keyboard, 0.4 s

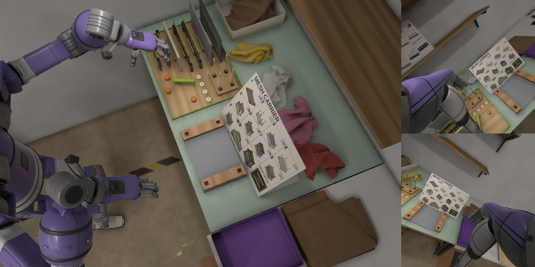R -235 913 175, 0 100 0, 98 0 18, 96, tips 15 -12 123, 21 106 124, 4 106 125, -13 107 122. L -218 948 620, 0 100 0, -98 0 -18, 96, tips 15 12 123, 21 -106 124, 4 -106 125, -13 -107 122. Base. Camera 1414, -5 94 35, 100 5 0

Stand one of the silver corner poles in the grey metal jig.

R> s1 B 74 14 -2.0
